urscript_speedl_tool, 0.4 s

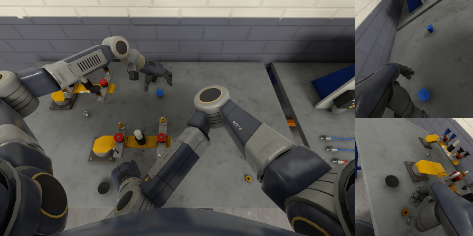R -162 556 68, 0 100 0, -65 0 76, 25, tips 15 27 125, 24 67 126, 6 67 125, -10 40 66, -22 39 59. L -84 521 464, 1 100 0, -94 1 -34, 96, tips 18 11 124, 23 -103 125, 6 -98 126, -10 -40 66, -22 -39 60. Base. Head 0 60. Camera 595, 0 87 50, 100 0 0

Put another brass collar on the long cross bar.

speedl(in_tool([0.000, 0.000, 0.000, 0.00, 0.00, 0.00]), a=5) # right
rq_move(171) # right
set_thumb([0.000, -0.020, 0.002]) # right
set_index([-0.003, 0.027, 0.005]) # right
set_middle([-0.002, -0.015, -0.010]) # right
set_ring([0.000, 0.000, 0.000]) # right
set_little([0.000, 0.000, 0.000]) # right
speedl(in_tool([0.000, 0.000, 0.000, 0.00, 0.00, 0.00]), a=5) # left
rq_move(0) # left
set_thumb([-0.001, 0.003, 0.001]) # left
set_index([0.003, -0.006, -0.002]) # left
set_middle([0.000, -0.004, 0.002]) # left
set_ring([0.000, 0.000, 0.000]) # left
set_little([0.000, 0.000, 0.000]) # left
set_base([0.000, 0.000, 0.000])
set_head([0.00, 0.00])
